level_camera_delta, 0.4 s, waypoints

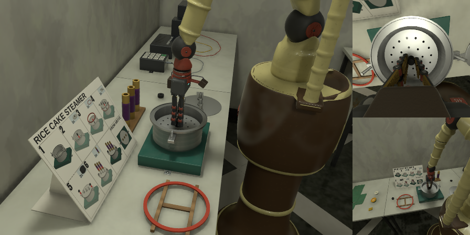R 47 630 1041, 0 100 0, 29 0 96, 20. Base. Camera 760, 3 51 86, 100 -6 0

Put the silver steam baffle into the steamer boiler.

R500507501500501500480 B501499500
